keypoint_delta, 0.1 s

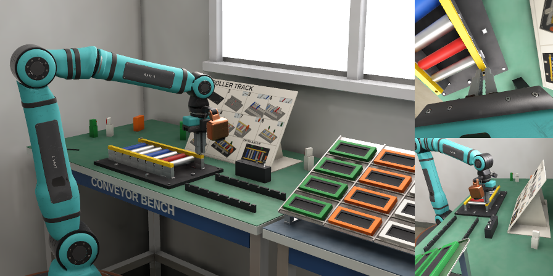R -29 607 2162, 0 100 0, 85 -1 53, 8. Base. Camera 1508, 0 25 97, 100 1 0

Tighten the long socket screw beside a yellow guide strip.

R501500500501500516495500485 B500500500
